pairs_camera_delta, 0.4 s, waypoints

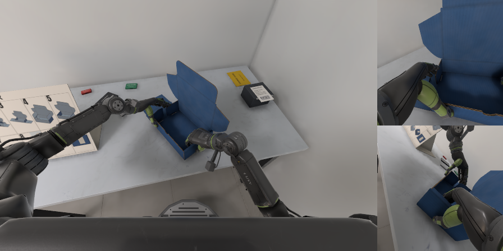R 22 97 645, -17 46 87, -79 -59 17, 16, tips 15 27 126, 22 67 126, 5 49 117, -13 45 112, -30 69 109. L -127 -52 708, 55 56 61, -36 83 -44, 96, tips 16 16 120, 25 -112 122, 4 -108 124, -12 -103 121, -28 -101 104. Base. Head 0 55. Camera 1418, 0 -57 -82

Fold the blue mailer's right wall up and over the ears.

R: position x=+0 y=+0 z=+0 rotation rx=+0.2 ry=+0.1 rz=+0.3 grip=-16 thumb thumb_x=+1 thumb_y=+33 thumb_z=-8 index index_x=-2 index_y=-24 index_z=-9 middle middle_x=+1 middle_y=-13 middle_z=-10 ring ring_x=+5 ring_y=-11 ring_z=-10 little little_x=+3 little_y=+1 little_z=+0 | L: position x=-1 y=+4 z=+4 rotation rx=-1.0 ry=-0.6 rz=+0.5 thumb thumb_x=+0 thumb_y=-3 thumb_z=+1 index index_x=-4 index_y=+9 index_z=+4 middle middle_x=+0 middle_y=+0 middle_z=+0 ring ring_x=+0 ring_y=+0 ring_z=+0 little little_x=+0 little_y=-1 little_z=+0 | base forward=+0 left=+0 turn_left=+0.0
